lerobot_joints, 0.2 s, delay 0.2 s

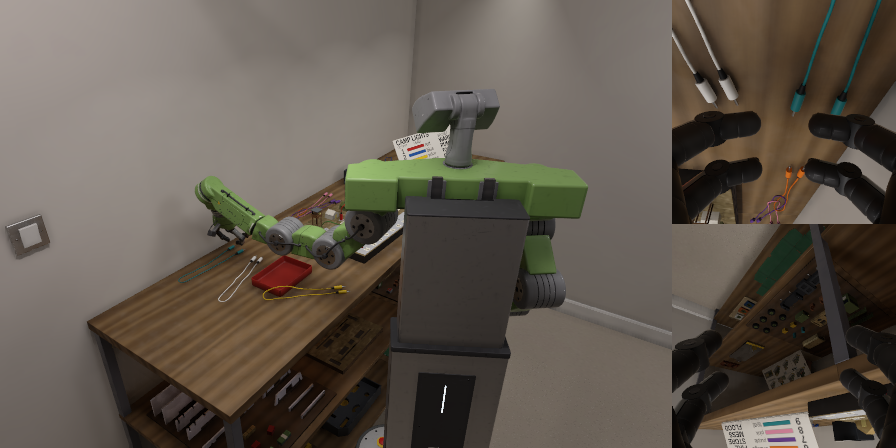R joints -10 -44 76 89 33 -104 -57, 501 -122 35, 57 10 -82, -17 99 0, 90, tips 18 -52 146, 18 53 147, -18 52 147, -18 -53 147. L joints 65 43 32 39 82 -144 -113, 413 688 81, 36 -15 -92, 40 92 1, 30, tips 18 23 130, 18 -23 130, -18 -23 130, -18 23 131. Torso joints 631. Base. Camera -1032 192 921, 88 8 -47, 9 -100 0
{"right_j1.pos": -10.1, "right_j2.pos": -44.0, "right_j3.pos": 76.1, "right_j4.pos": 89.2, "right_j5.pos": 32.6, "right_j6.pos": -104.1, "right_j7.pos": -57.1, "right_grip.pos": 71, "right_thumb_x.pos": 18.0, "right_thumb_y.pos": -52.5, "right_thumb_z.pos": 146.4, "right_index_x.pos": 18.4, "right_index_y.pos": 53.2, "right_index_z.pos": 146.7, "right_middle_x.pos": -18.4, "right_middle_y.pos": 52.5, "right_middle_z.pos": 146.9, "right_ring_x.pos": -18.4, "right_ring_y.pos": -53.0, "right_ring_z.pos": 146.6, "left_j1.pos": 65.4, "left_j2.pos": 42.7, "left_j3.pos": 31.9, "left_j4.pos": 38.9, "left_j5.pos": 81.6, "left_j6.pos": -143.6, "left_j7.pos": -112.7, "left_grip.pos": 24, "left_thumb_x.pos": 18.3, "left_thumb_y.pos": 23.0, "left_thumb_z.pos": 130.4, "left_index_x.pos": 18.4, "left_index_y.pos": -22.8, "left_index_z.pos": 130.4, "left_middle_x.pos": -18.4, "left_middle_y.pos": -22.9, "left_middle_z.pos": 130.4, "left_ring_x.pos": -18.4, "left_ring_y.pos": 22.9, "left_ring_z.pos": 130.8, "t1.pos": 631.3, "forward.pos": 0.0, "left.pos": 0.0, "turn_left.pos": 0.0}

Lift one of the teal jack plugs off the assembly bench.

{"right_j1.pos": -10.1, "right_j2.pos": -44.0, "right_j3.pos": 76.1, "right_j4.pos": 89.1, "right_j5.pos": 32.6, "right_j6.pos": -104.1, "right_j7.pos": -57.1, "right_grip.pos": 71, "right_thumb_x.pos": 18.0, "right_thumb_y.pos": -51.8, "right_thumb_z.pos": 146.6, "right_index_x.pos": 18.4, "right_index_y.pos": 53.7, "right_index_z.pos": 146.4, "right_middle_x.pos": -18.4, "right_middle_y.pos": 52.8, "right_middle_z.pos": 146.9, "right_ring_x.pos": -18.4, "right_ring_y.pos": -53.3, "right_ring_z.pos": 146.6, "left_j1.pos": 63.9, "left_j2.pos": 44.1, "left_j3.pos": 28.4, "left_j4.pos": 39.2, "left_j5.pos": 79.3, "left_j6.pos": -141.0, "left_j7.pos": -115.4, "left_grip.pos": 32, "left_thumb_x.pos": 18.3, "left_thumb_y.pos": 30.0, "left_thumb_z.pos": 130.4, "left_index_x.pos": 18.4, "left_index_y.pos": -30.8, "left_index_z.pos": 130.4, "left_middle_x.pos": -18.4, "left_middle_y.pos": -30.9, "left_middle_z.pos": 130.4, "left_ring_x.pos": -18.4, "left_ring_y.pos": 30.9, "left_ring_z.pos": 130.8, "t1.pos": 631.3, "forward.pos": 0.0, "left.pos": 0.1, "turn_left.pos": 0.0}
